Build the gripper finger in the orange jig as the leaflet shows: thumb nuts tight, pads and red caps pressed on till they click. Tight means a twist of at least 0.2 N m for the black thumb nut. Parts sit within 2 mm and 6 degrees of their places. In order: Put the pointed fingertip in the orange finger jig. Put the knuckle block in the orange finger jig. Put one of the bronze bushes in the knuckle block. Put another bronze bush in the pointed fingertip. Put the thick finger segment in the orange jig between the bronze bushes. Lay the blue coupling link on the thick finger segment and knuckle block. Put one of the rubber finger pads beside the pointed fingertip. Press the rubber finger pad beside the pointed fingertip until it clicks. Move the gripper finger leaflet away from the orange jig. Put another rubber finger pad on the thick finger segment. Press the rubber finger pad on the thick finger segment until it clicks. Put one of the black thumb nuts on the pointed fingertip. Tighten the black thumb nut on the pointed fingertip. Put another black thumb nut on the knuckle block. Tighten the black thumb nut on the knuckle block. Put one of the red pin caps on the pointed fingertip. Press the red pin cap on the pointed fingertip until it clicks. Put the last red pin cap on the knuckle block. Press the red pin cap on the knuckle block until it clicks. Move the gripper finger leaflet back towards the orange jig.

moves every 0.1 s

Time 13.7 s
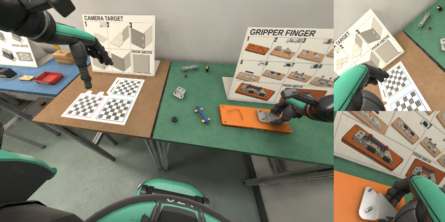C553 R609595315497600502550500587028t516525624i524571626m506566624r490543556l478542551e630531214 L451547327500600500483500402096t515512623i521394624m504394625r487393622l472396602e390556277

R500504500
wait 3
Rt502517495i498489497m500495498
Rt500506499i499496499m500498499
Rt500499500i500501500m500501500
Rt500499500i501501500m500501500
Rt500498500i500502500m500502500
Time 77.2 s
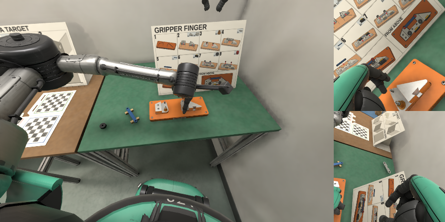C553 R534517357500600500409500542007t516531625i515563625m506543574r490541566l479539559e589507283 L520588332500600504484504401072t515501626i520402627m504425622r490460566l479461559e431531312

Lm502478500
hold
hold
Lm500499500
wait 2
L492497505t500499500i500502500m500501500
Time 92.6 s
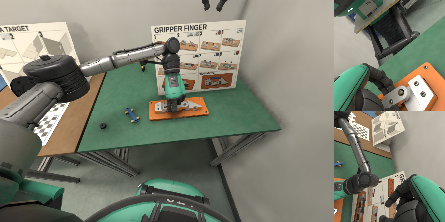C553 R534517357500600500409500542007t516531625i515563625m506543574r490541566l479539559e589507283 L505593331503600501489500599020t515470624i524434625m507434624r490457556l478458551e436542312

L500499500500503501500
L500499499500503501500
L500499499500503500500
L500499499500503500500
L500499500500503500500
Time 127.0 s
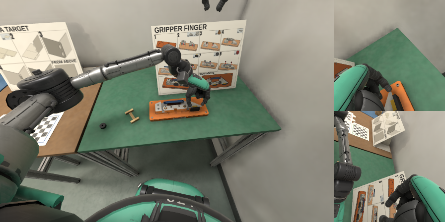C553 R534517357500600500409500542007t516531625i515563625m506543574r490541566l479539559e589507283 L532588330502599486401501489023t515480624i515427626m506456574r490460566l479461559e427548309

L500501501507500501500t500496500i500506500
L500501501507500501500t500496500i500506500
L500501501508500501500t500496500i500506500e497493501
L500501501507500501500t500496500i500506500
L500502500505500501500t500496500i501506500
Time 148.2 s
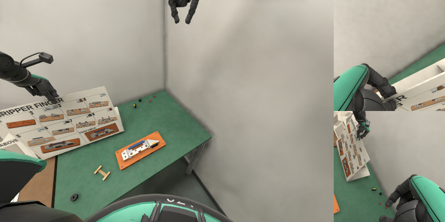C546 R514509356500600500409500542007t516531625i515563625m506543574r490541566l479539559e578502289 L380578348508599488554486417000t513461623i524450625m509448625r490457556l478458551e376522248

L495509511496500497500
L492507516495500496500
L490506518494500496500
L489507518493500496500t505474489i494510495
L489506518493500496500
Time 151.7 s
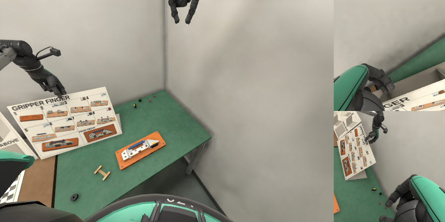C546 R514509356500600500409500542007t516531625i515563625m506543574r490541566l479539559e578502289 L369585367524590463550456425038t515480624i523427625m506427625r490459565l479460559e388541285

L497477504
L499478502
L500484500
L500492500
hold
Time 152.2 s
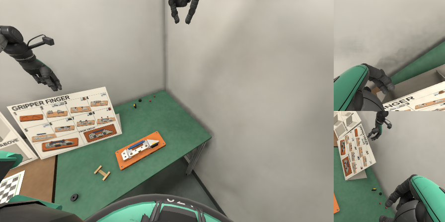C546 R514509356500600500409500542007t516531625i515563625m506543574r490541566l479539559e578502289 L368575369524590463550456425038t515480624i523427625m506427625r490459566l478461560e390538288

R500500500
hold
L500499499
L500499499
R500501500
R499505500e499506501 L500499500e500503500
R499511500e500511501 Le500507502
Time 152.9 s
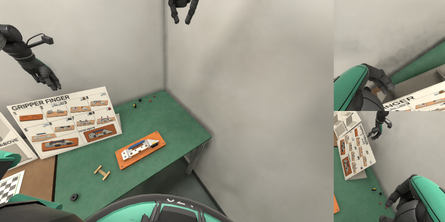C546 R514509356500600500409500542007t516531625i515563625m506543574r490541566l479539559e578502289 L368574368524590463550456425038t515480624i523427625m506427625r490459566l478461560e390537288

R500516500e500516501 Le500512503
R500515500e501517501 Le502513504
R500515500e501517502 Le501513504
R500513499e502514501 L501498500e501510503
R501510499e502511501 L500500499e501508502
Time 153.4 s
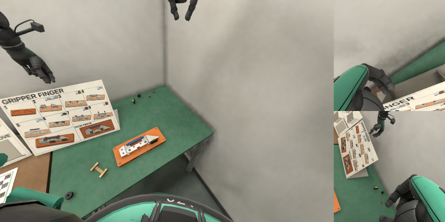C546 R513509355500600500409500542007t516531625i515563625m506543574r490541566l479539559e578502288 L368566367523590463550456425038t515480624i523427625m506427625r490459566l478461560e390535288

R500504499 Le501504501
hold
hold
hold
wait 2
Lt500502501i500496501m500502499
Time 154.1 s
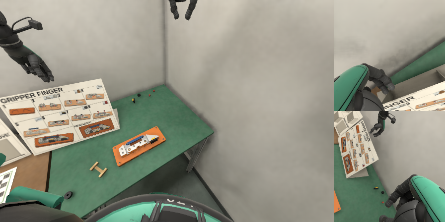C547 R513508354500600500409500542007t516531625i515563625m506543574r490541566l479539559e578502288 L367564367524590463550456425038t515480624i523427625m506427625r490459566l478461560e390535289

Lt500511502i498486502m499515490
Lt500522501i496477501m499525474
Lt500527498i493474497m500526460
Lt500522497i494481496m501513463
hold
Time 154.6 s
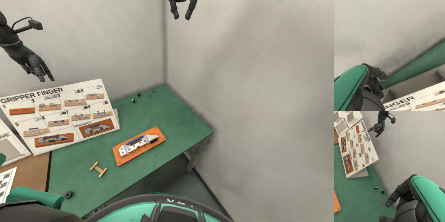C547 R513508354500600500409500542007t516531625i515563625m506543574r490541566l479539559e578502288 L367564367524590463550456425069t515510624i516396624m506456580r490459566l478461560e390535289

Lm500500490
hold
hold
hold
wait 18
L510499505502501501500t500495502i499505502
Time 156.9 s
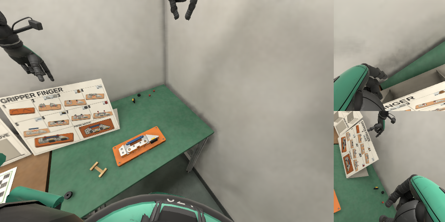C547 R513508354500600500409500542007t516531625i515563625m506543574r490541566l479539559e578502288 L368564367524590463550456425072t515512623i515394624m506456575r490459566l478461560e390535289

L520498511503502501500t500492502i499509502
L531498518505503502500t501491501i500510501
L537497522506504503500t500490500i500509500
L543497524507504503500t500490500i500505500
L546497524507505503500t500494499i500506500
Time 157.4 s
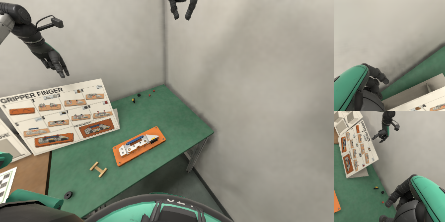C547 R513508354500600500409500542007t516531625i515563625m506543574r490541566l479539559e578502288 L385563377517594471547466419050t515497625i515408625m506456575r490459566l478461560e392537290

L548497526507505503500t500495498i500506500
L549497528508506503500t500492499i500505500
L547500528508507502500t500496500i500506500
L542505526508508502500t500495500i500506500
L534508522506507502500t500496500
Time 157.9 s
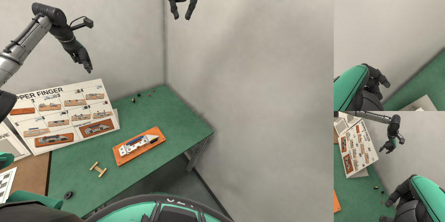C547 R513508354500600500409500542007t516531625i515563625m506543574r490541566l479539559e578502288 L407564391510598482538479410038t515490624i515417625m506456575r490459566l478461560e399539297

L526509517505506502500t501486499i501512499m501500497r500500498l501499498
L520510514504505501500t500499500i500502500m501500500r500500501l501500500
R500499499 L518512513504506501500i500498500r500500501
L522519516505506501500m500500501l500500501
L527528518505507501500e509509505
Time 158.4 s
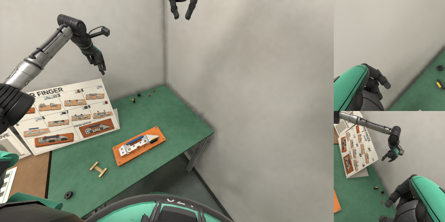C547 R513508354500600500409500542007t516531625i515563625m506543574r490541566l479539559e578502288 L417570398506599487530486406034t515487624i515419625m507457574r490459566l479461560e404543301

L528540518505506501500
L525548517504504502500
L524553515504503502500
L523552513504502501500
L521553511504502501500
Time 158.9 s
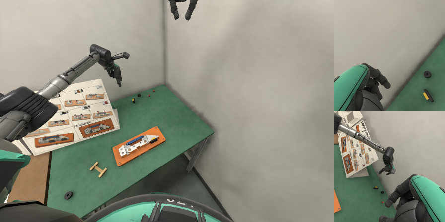C547 R513508354500600500409500542007t516531625i515563625m506543574r490541566l479539559e578502288 L431596407503600494522493403035t515488624i515419625m507456574r490459566l479461560e410551304

L520553511504502501500
L520553510504502501500
L520551510504502501500
L517547509504502501500
L512542507
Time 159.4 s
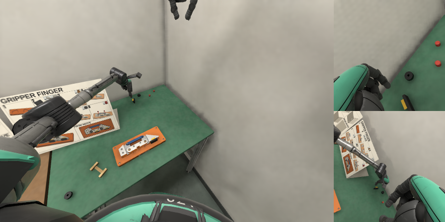C547 R513508354500600500409500542007t516531625i515563625m506543574r490541566l479539559e578502288 L440621412501600499518499402035t515488624i515419625m507456574r490459566l479461560e422560307

L506534505
L502527503501500501500
L499515501
hold
hold
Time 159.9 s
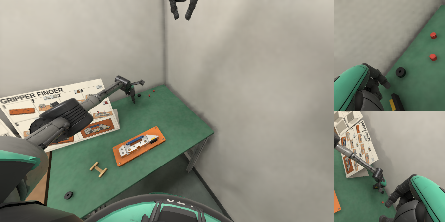C547 R513508354500600500409500542007t516531625i515563625m506543574r490541566l479539559e578502288 L441631413500600500518500402035t515488624i515419625m507456574r490459566l479461560e429563308

hold
L499505500500499500500
L498510500500498500500
L499512500500498500500
L499510500
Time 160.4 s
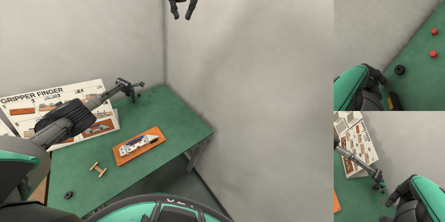C547 R513508354500600500409500542007t516531625i515563625m506543574r490541566l479539559e578502288 L441634413500600500520500402035t515488624i515419625m507456574r490459566l479461560e431564308

L499506500
hold
hold
Lt500496500i500503500
Lt500494500i500509500
Li500510500
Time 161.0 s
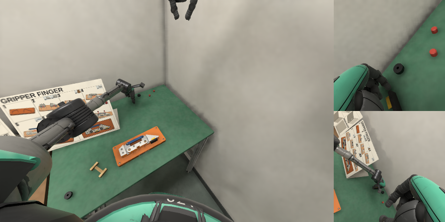C547 R513508354500600500409500542007t516531625i515563625m506543574r490541566l479539559e578502288 L441635413500600500520500402030t515485624i515422625m507456574r490459566l479461560e433564309

Lt500496500i500504500
Lt500497500i500503500
Lt500497500
Lt500496500
Lt500497500i500502500
Lt500491498i501509498m500500498r500500498l500500498
L501496499t501485497i502516496m500500497r500500497
L501493499t501484497i502517496m500500497l501500497
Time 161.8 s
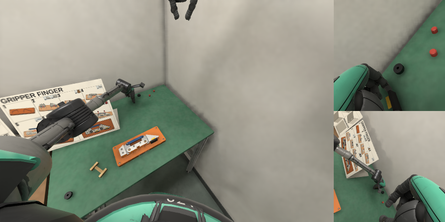C547 R513508354500600500409500542007t516531625i515563625m506543574r490541566l479539559e578502288 L441635413500600500520500402021t515479624i515429625m507456572r490459564l479461558e432564308

L500490499t501484497i502517496m500500497r500500497
L500489499m500500497r500500497l501499497e489495500
L500488500t501483496m500500497r500500497
L500490500m500500497r500500497l500500498
L500494500m500500497r500500497l500500498
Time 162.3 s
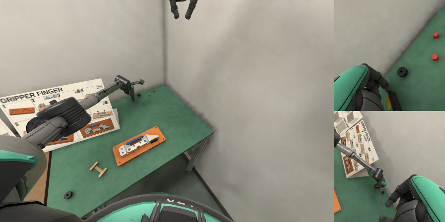C547 R513508354500600500409500542007t516531625i515563625m506543574r490541566l479539559e578502288 L441630413500600500521500402021t515479624i515430625m507456567r490460560l479460554e428562308

hold
Lm500500497r500499498l500499498
L500499500
Lt502484497i502515497m500499498r500499498
L501494499
